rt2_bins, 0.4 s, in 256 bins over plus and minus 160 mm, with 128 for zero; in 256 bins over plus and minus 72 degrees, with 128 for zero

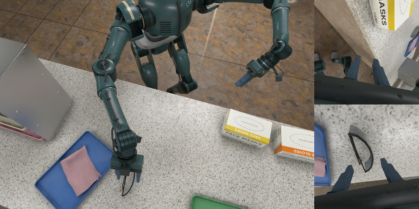R 662 -511 71, 35 -25 -90, 58 82 0, 66. L 529 113 95, -1 -66 -75, -1 -75 66, 29. Camera 806 -447 891, -40 19 -89, 46 89 -1

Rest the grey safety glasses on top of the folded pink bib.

0 131 126 98 128 128 127 103 128 128 128 128 128 128 187
